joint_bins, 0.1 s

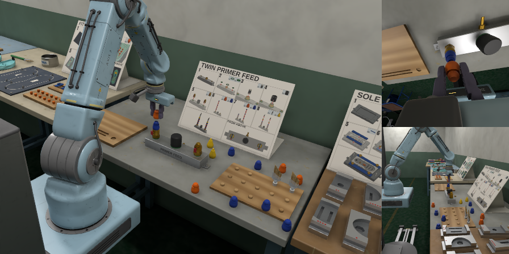R joints -16 28 -3 113 -9 45 -1, 505 105 138, 0 0 -100, 0 -100 0, 26. Torso joints 507. Base. Camera -341 -562 662, 76 45 -47, 54 -84 7

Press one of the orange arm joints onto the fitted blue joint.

128 129 128 128 128 127 128 43 128 128 128 128
